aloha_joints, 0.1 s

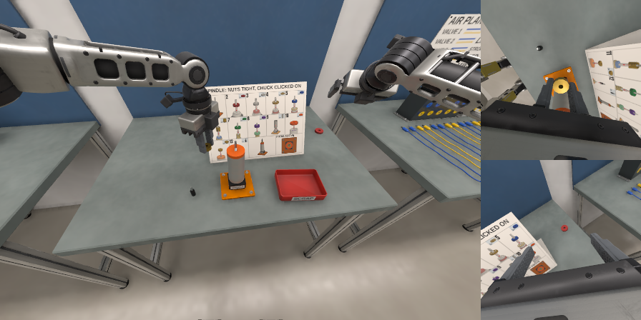R joints 87 58 -80 96 47 -70 -120, 616 -349 286, 73 -22 -64, -30 -96 0, 110. L joints 106 24 -112 85 106 -77 120, 495 104 187, 0 0 -100, 90 -43 0, 29. Torso joints 484. Base. Head 0 46. Camera 121 0 508, 70 0 -72, 0 -100 0
[1.843, 0.422, -1.947, 1.478, 1.850, -1.337, 2.098, 0.26, 1.518, 1.005, -1.395, 1.673, 0.821, -1.214, -2.087, 1.00, 0.484, 0.000, 0.000, 0.000, -0.001, 0.802]

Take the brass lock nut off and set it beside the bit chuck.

[1.759, 0.481, -1.973, 1.474, 1.777, -1.276, 1.946, 0.15, 1.519, 1.005, -1.395, 1.673, 0.821, -1.214, -2.087, 1.00, 0.484, 0.000, 0.000, 0.000, -0.002, 0.801]
